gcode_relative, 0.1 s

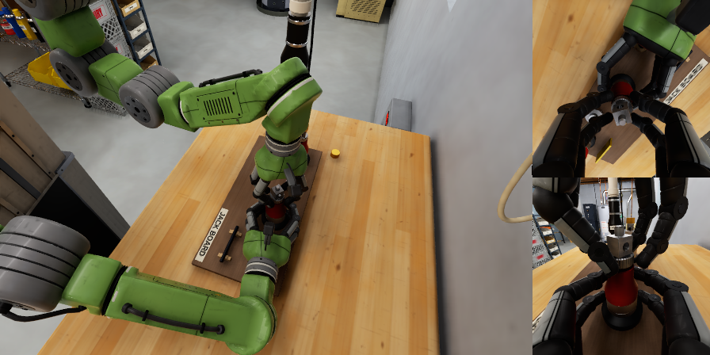R 484 34 64, 9 98 -18, 100 -9 0, 26, tips 18 -21 146, 18 21 146, -18 29 146, -18 -29 146. L 485 37 114, 0 0 -100, -95 -33 0, 21, tips 19 19 146, 18 -19 147, -18 -19 147, -18 19 147. Base. Camera 488 -290 589, -5 61 -79, 99 11 2

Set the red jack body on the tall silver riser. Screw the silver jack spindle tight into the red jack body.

T1 G91 G1 X0.0 Y0.0 Z0.0 A0.0 B0.0 C0.0 S11.1
T2 G91 G1 X0.0 Y0.0 Z0.0 A0.0 B0.0 C0.0 S12.8
T2 M100 (thumb) 0.0 -2.0 0.0
T2 M100 (index) 0.0 2.1 0.0
T2 M100 (middle) 0.0 1.7 0.0
T2 M100 (ring) 0.0 -1.6 0.0
